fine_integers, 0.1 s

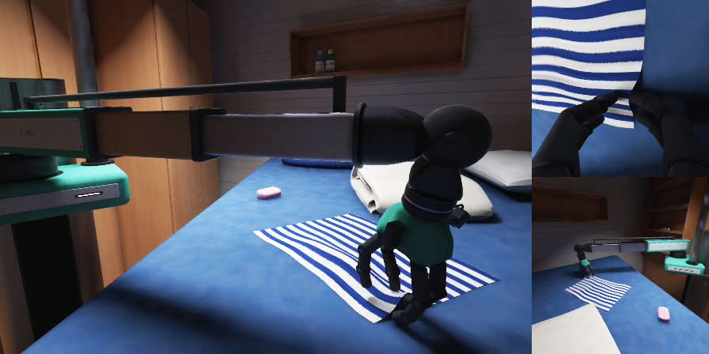R 748 468 25, -29 4 -96, 95 -12 -29, 12, tips 18 -10 144, 18 18 144, -18 33 147, -18 -33 147. Camera 1011 84 298, -82 53 -21, 54 84 -2
74767,46812,2513,-21844,-19173,2855,1199,1842,-1043,14372,1842,1756,14418,-1842,3277,14674,-1842,-3287,14683

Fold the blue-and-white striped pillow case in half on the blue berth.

74767,46818,2512,-21849,-19177,2857,53,1842,-333,14176,1842,1160,14223,-1842,3312,14679,-1842,-3322,14689
